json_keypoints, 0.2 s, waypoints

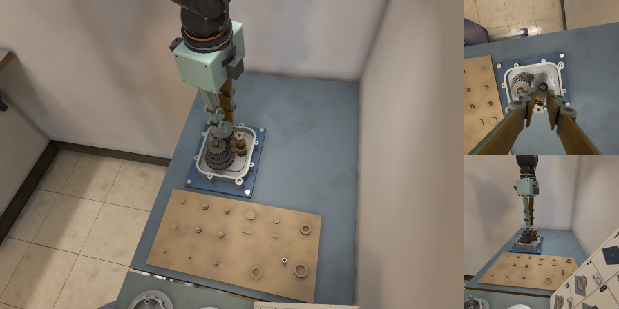R 655 -328 149, 1 0 -100, 96 -29 1, 24. Camera 213 -510 733, 50 20 -84, 23 -97 -10
{"arm": {"points": [653.8, -328.3, 269.0, 634.2, -321.4, 148.8, 676.0, -334.2, 149.2]}}

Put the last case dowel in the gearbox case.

{"arm": {"points": [611.9, -359.8, 270.0, 590.5, -354.5, 150.1, 633.0, -364.7, 150.0]}}
